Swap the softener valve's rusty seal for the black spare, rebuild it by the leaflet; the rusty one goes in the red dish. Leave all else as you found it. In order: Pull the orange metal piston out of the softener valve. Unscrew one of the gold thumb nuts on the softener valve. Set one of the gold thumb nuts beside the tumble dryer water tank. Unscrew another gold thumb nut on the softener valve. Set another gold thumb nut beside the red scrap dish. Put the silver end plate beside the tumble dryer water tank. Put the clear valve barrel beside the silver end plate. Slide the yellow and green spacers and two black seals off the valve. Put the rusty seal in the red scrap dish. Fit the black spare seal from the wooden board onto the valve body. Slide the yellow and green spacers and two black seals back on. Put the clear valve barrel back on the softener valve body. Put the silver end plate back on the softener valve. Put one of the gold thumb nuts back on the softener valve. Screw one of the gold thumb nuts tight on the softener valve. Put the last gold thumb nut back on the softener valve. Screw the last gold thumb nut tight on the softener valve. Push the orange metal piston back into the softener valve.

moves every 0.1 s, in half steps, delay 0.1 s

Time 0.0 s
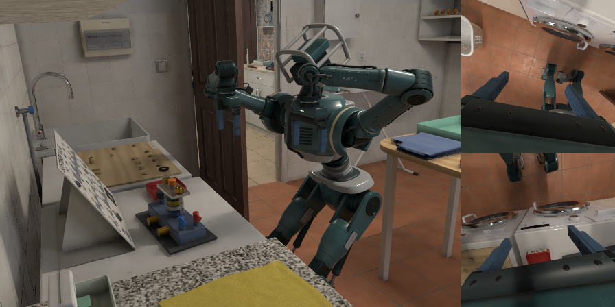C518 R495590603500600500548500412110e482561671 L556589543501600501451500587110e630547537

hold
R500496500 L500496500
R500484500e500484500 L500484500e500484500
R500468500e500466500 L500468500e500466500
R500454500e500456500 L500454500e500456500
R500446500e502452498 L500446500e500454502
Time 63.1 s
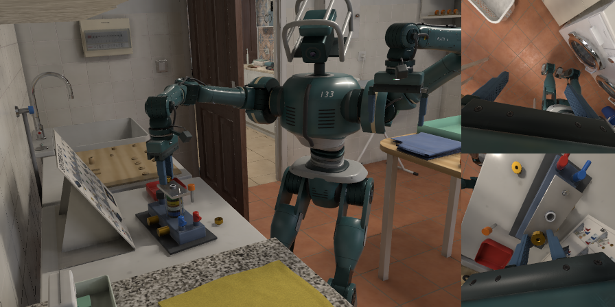C518 R450605526500600500461500408033e460552599 L605564509500600501415500552110e673522540

R500500500500620500500e504486501
R500500500500620500500
R500498500500618500500
R500500500500618500500
R500502500500620500500
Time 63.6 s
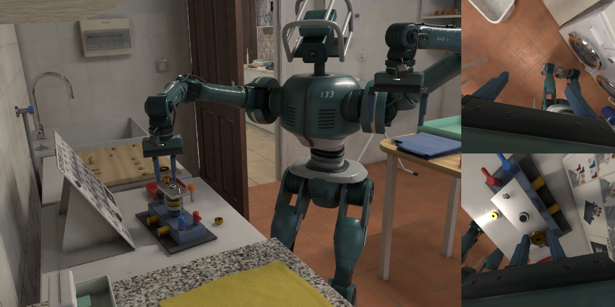C518 R450605525500600500400500495033e460549599 L605564509500600501415500552110e673522540

R500500500500620500500
R500500500500620500500
R500500498500618500500e507484497
R502500498500618500500
R502500500502620500500
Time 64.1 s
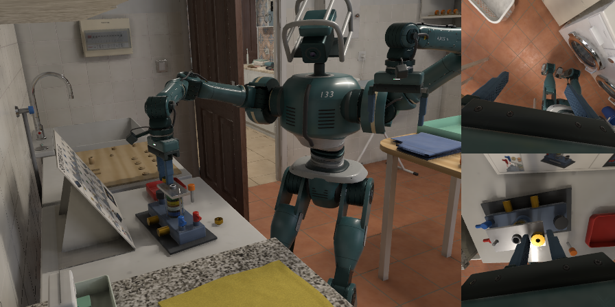C518 R450605524500600500452500588033e461547599 L605564509500600501415500552110e673522540

R500500502500620500500
R498500502500620500500
R500500502500620500500
R500500500500618500500
R500500498500602500483
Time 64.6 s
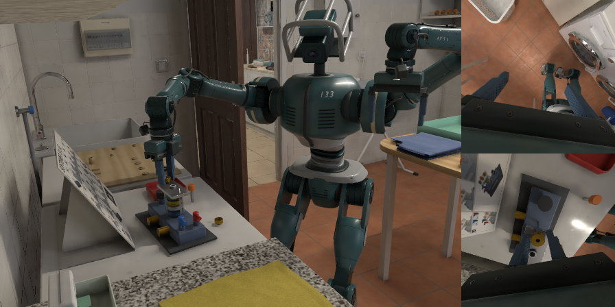C518 R449605525500600500559500581033e462544599 L605564509500600501415500552110e673522540

R500500500500520498500e505494497
R500500500500430500500
R500500500500388500500
R500498500500382500500
R500498500500380500500
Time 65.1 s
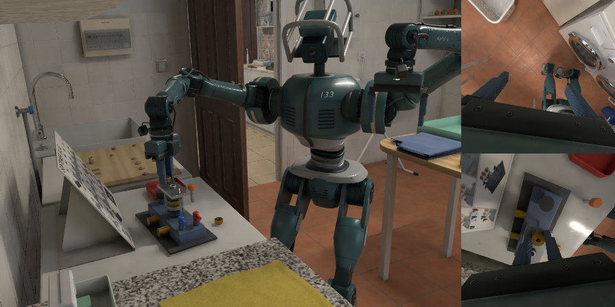C518 R449605525500600500534500594025e463544599 L605564509500600501415500552110e673522540

R498498500500380500500
R498498502500382500500
R498498502500380500500
R500498502500380500500e498502502
R500496502500382500500
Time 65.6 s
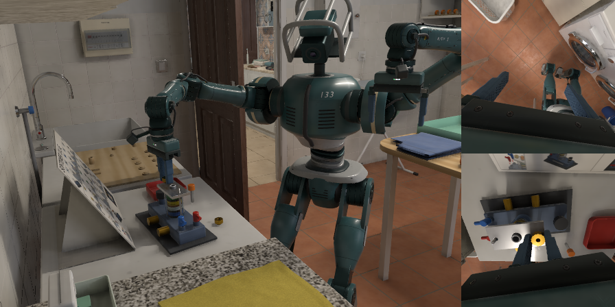C518 R450605524500600500430500571025e461548599 L605564509500600501415500552110e673522540

R500496502500382500500
R500496502500380500500
R500496502500380500500
R500496500500380500500
R500494502500380500500
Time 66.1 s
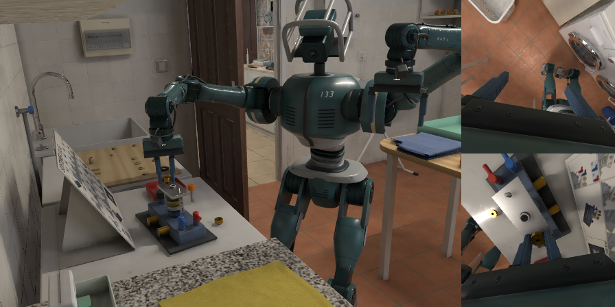C518 R451605525500600500405500468025e460550599 L605564509500600501415500552110e673522540

R498494502498380500500e498500500
R500494502500380500500
R500494500500382500500
R500492500500382500500
R498492500500380500500
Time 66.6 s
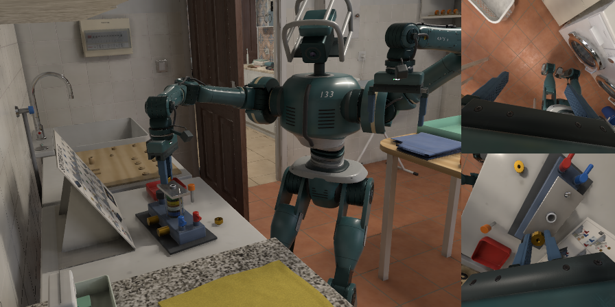C518 R450605526500600500487500401025e460552600 L605564509500600501415500552110e673522540

R498492500500380500500
R500500502500382500500
R500502502500382500500e498504502
R500500502500388500500
R500500502500430500500
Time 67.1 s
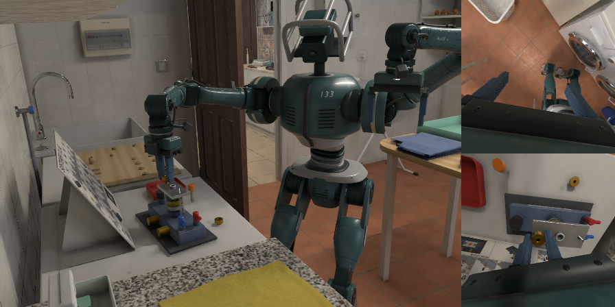C518 R449604526500600499583499445025e459553600 L605564509500600501415500552110e673522540

R500500500500474500500
hold
hold
R498480502500504500500
R497464505500510500500
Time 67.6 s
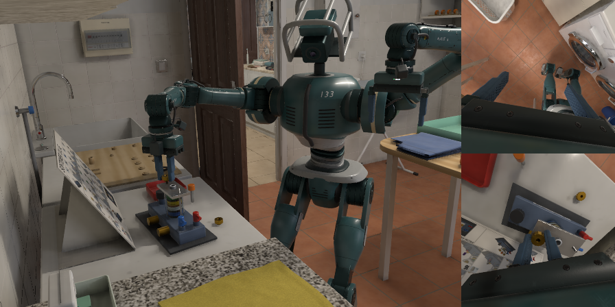C518 R449604526501600500593499464025e459554600 L605564509500600501415500552110e673522540

R490468527500530500500
R483490550500554500500
R475510568500578500500e471494569
R472528572500596500500
R475538568500602498500
